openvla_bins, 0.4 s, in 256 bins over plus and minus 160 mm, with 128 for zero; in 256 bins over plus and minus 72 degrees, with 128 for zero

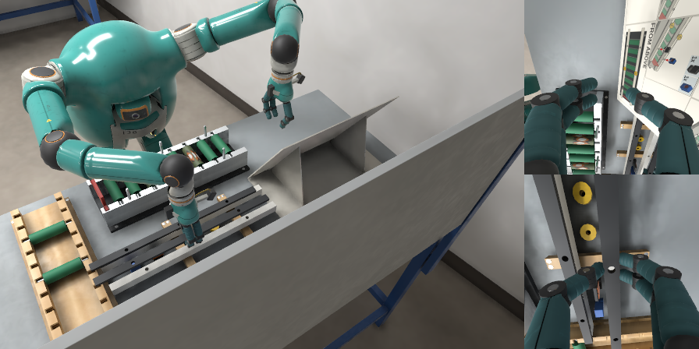R -187 155 1046, -2 70 72, 56 60 -57, 14, tips 0 -16 144, 12 15 146, -12 15 146. L 46 -167 1220, -5 66 75, 56 64 -52, 35, tips 0 27 145, 12 -26 147, -12 -26 147. Base. Camera 984, 5 -66 -75

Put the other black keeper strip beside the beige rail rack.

129 130 128 128 128 128 0 128 128 128 128 128 128 128 128 128 128 128 128 128 128 128 71 128 128 128 128 128 128 128 128 128 128 128 128
